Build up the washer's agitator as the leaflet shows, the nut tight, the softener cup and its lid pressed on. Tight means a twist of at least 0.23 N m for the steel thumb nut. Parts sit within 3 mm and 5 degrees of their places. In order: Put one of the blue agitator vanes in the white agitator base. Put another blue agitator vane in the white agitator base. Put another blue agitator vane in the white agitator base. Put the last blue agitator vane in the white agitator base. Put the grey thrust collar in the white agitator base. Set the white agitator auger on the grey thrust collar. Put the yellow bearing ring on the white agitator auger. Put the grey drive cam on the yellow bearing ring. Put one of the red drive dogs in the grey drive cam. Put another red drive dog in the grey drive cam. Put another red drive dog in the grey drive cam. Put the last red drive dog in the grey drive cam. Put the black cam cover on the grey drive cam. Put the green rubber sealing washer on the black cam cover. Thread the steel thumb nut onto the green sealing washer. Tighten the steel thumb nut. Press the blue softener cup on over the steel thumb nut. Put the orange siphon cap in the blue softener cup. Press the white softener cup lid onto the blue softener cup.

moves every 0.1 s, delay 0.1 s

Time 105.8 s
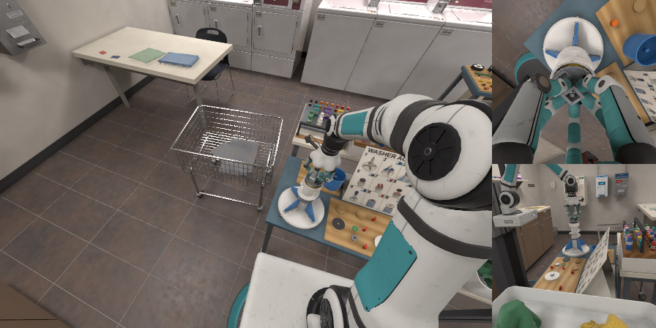C552 R569658361500600500591500459022t500480647i518494646m510515646r489516646l482494646e556535280

R501499499
hold
hold
R500500498
R500501497502500501500
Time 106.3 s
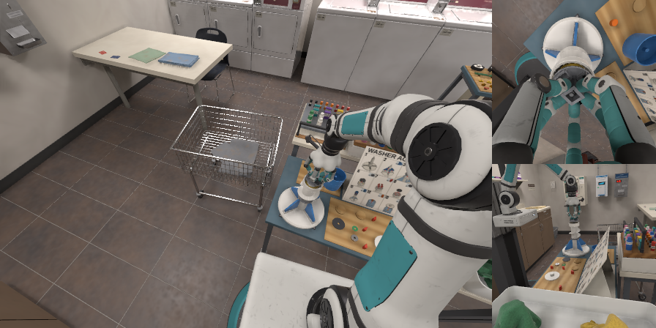C552 R569658361500600500591500459022t500480647i518494646m510515646r489516646l482494646e556535280

R500502497
R501503498
R501504498
R501504499
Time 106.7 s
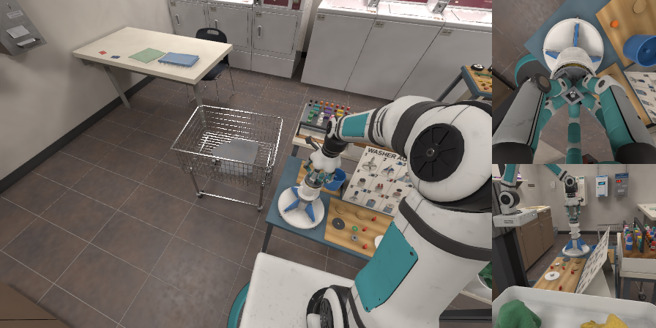C552 R568660361499600502591502459022t500480647i518494646m510515646r489516646l482494646e557535280

R500504499t500514492m500487494r500487495l516504491
R500504499
R501504498
R501504498
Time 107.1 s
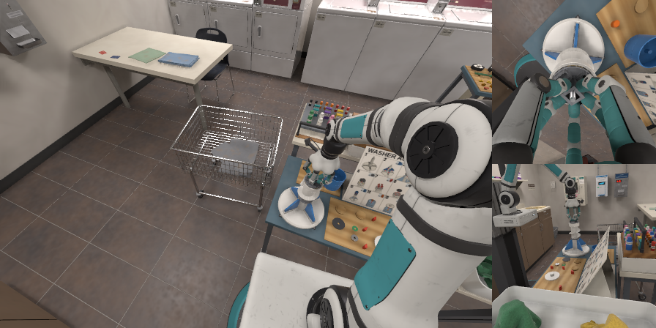C552 R568662361499600502591502459022t500480647i518494646m511515646r489515646l482494646e557535282

R501504499
R501504499
R501504499
R501504498
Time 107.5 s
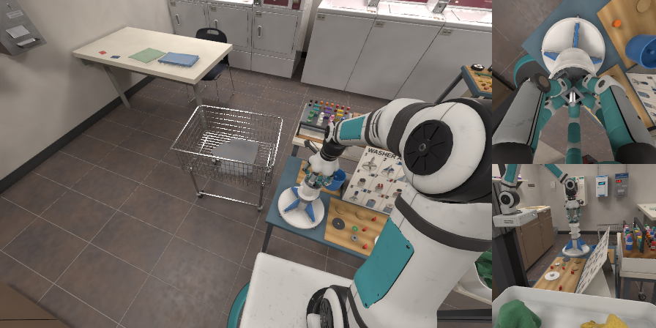C552 R569664361499600502591502459022t500480647i518494646m511515646r489515646l482494646e557536283

R500503498
hold
hold
hold
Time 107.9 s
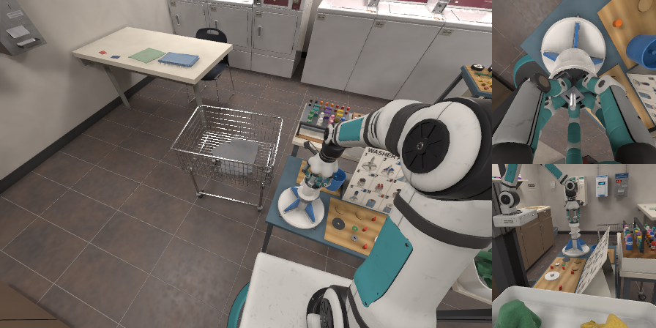C552 R568665361499600502591502459023t500479647i518494647m511515647r489516646l481494646e557536284

R501500499t500512494i488502494m498491496r502492496l513503493
Rt500505498i495501498m500496499r500496499l505501498
Rt500499500i501500500m501500500r499500500l499500500
Rm501500500r499500500
Rt500499500m501501500r499501500
Ri501500500m501501500l499500500
Rt500498500i502499500m503502500r498502500l498499500
Rt500495499i506498500m505505500r496504500l495498500
Rt500496499m506506500r495505500l494498500
Rt500499500m505506500r495505501l494498500
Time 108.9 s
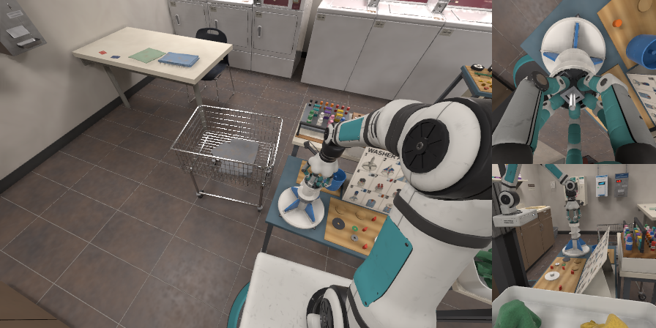C552 R569665361499600502591502459029t500475647i521493646m513517646r488518646l479493646e557536284

R501498498i503499500m504505501r496504501l498499500
R501492499
R500485499i501500500m499500501l501501501
R500480499i499500500m498498500r501499500
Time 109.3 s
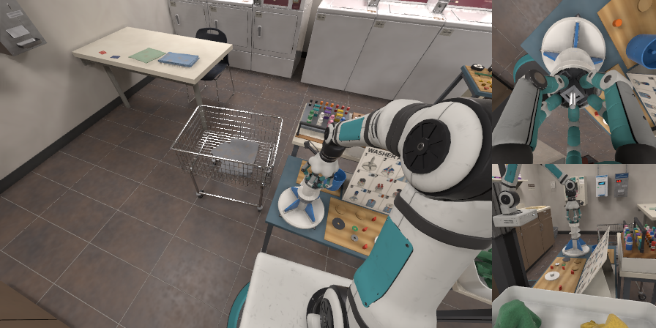C552 R569664361499600502591502459040t500474647i526492646m518523647r483523646l474491646e557536283

R500478498
R500481499r502498500
R500487499m499499500
R501493499
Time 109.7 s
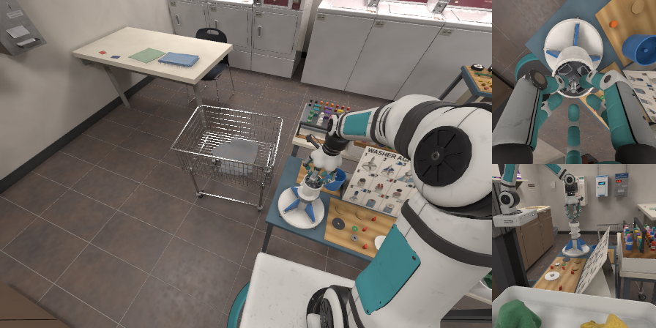C552 R568656361499600502591502459037t500474647i525492646m516522647r484522646l475492647e556534278

hold
hold
hold
Rt500498501i503499502m501502501r499502501l497499501
Rt500484505i518494506m510513505r490513505l482494504
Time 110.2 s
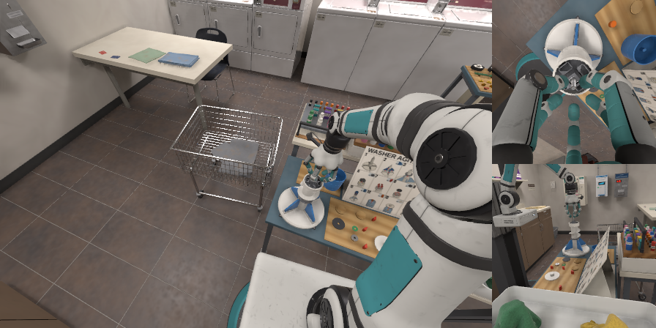C552 R568654361499600502591502459036t500474647i525492646m515521647r485521647l475492647e556533277

Rt500464505i552483503m522531505r478531505l444482501
Rt500447500i572477489m528539501r472539501l425475487
Rt500455495i560481482m528538495r472539495l440480483
Rt500473494i535489483m518525494l464488480
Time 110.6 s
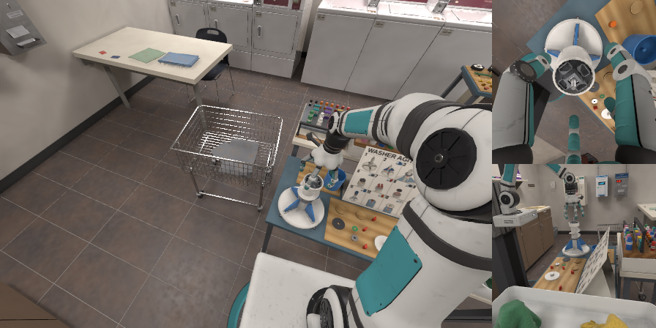C552 R568654361499600502591502459121t500428652i584473648m539554652r461554652l413472647e556533277

Rt500488497i516495490l484495488
Rt500496499i511496491l491497492
hold
R501499498501499500500t500502500m500499500r500499500
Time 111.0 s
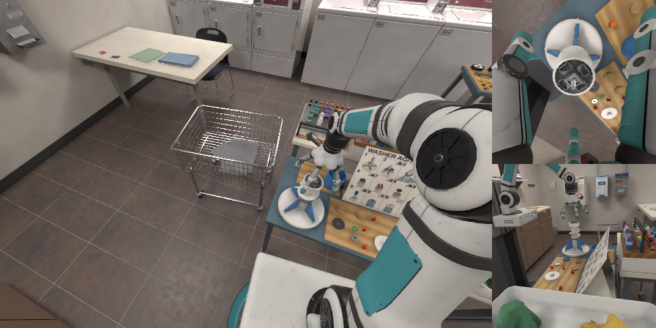C552 R568654361499600502591502459158t500410647i610464632m552573647r447573647l389464630e556533277

R508503494501494501500t500505500m498497500r503496500
R517507487501488501500t500508500m496494500r505494500
R527510482502483501500t500510500m494492500r506492500
R535511479503480502500t500509499m494492499r506492499
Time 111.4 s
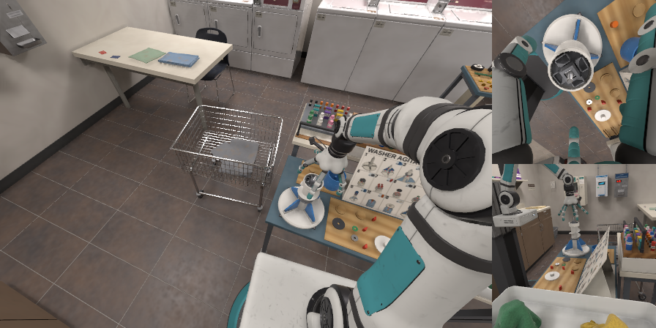C552 R575657356497600504597504475146t500419647i611464630m548566647r453566647l388463629e558533275

R540513478503478502500t500507499m494492499r506492499
R542514478503478501500t500506500m494492500r506492500
R542517480503480500500t500506500m494492500r506492500
R541520481503481500500t500506500m494491500r506491500
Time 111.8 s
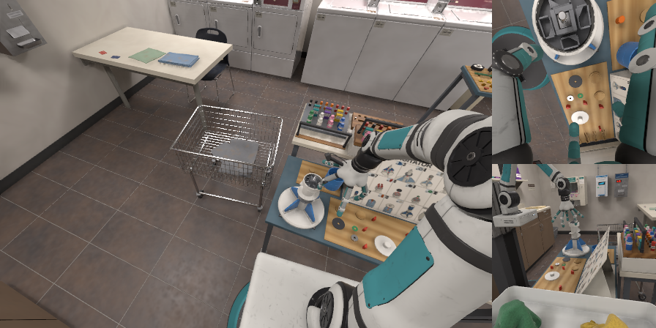C552 R591663349493600506600506505126t500427647i611463630m541557647r459557646l388463629e563533275

R538524481502482500500t500507500m493491500r506491500
R536527482502484500500t500508500m493491500r506491500
R535529483503486500500t500508500m493490500r507490500
R534531484503487499500t500508500m493490500r507490500
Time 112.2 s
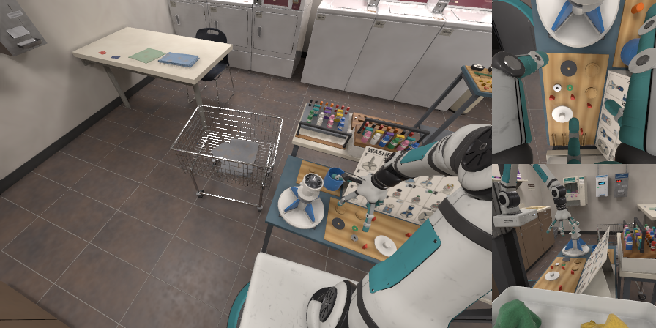C552 R607674341490599508595507530102t500436647i611463630m533546647r467546646l388463629e572537279

R533532485502488499500t500508500m493490500r507490500
R532532485502490499500t500508500m493491500r507491500
R530533487502491499500t500509500m493491500r507491500
R529535490501492499500t500510500m493491500r507491500
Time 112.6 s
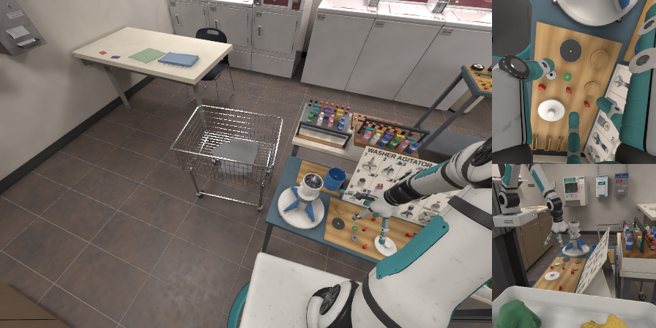C552 R622689335489599510588505547076t500447647i611463630m525535647r475534646l388463629e585544284

R527536491501494500500t500511500m493490500r507490500
R526535491501496500500t500511500m493490500r507490500
R522530492501498499500t500511500m493490500r507490500
R517525494501498499500t500511500m497495500r503496500
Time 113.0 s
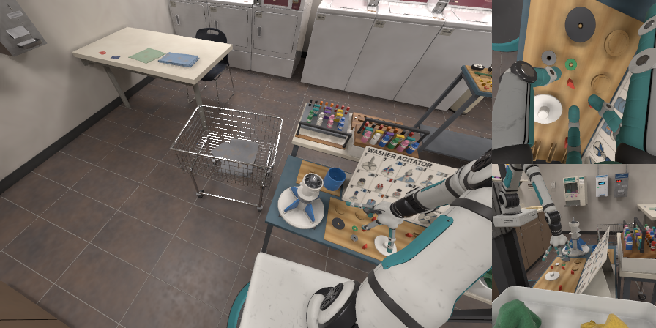C552 R634705331487599510584505554049t500460647i611463630m517523647r483523647l388463629e599556289

R510519496t500511500m497496500r503496500
R504514498t500511500
R500507499t500501499m498498499r501498499
R499502500t500504498i500501500m497495498r503495498l502501502
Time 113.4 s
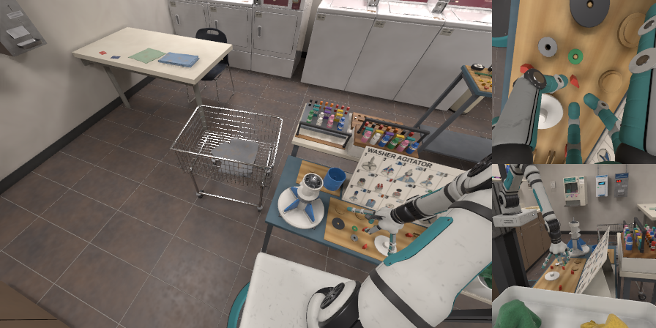C552 R638714330488599511583504556032t500474647i611463630m513519647r487518647l388463629e606563291

Rt500503500i501500499m500499500r500499500l499500500
hold
Rt500503501i503499497m501502501r499502501
Ri504499496
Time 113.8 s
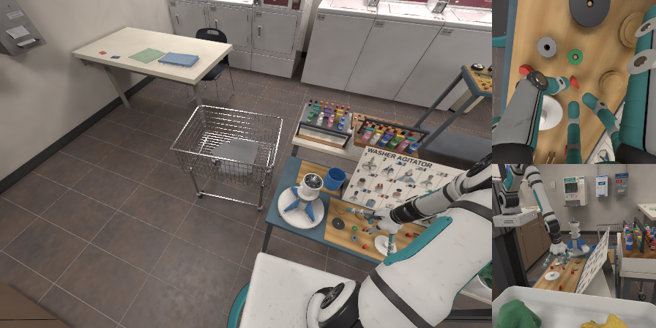C552 R638714330488599511583504555027t500478647i610464632m513517647r487517647l387463629e606564291

hold
R499499500
hold
R499499499
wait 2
R498505501498498498500
R497511502497496496500
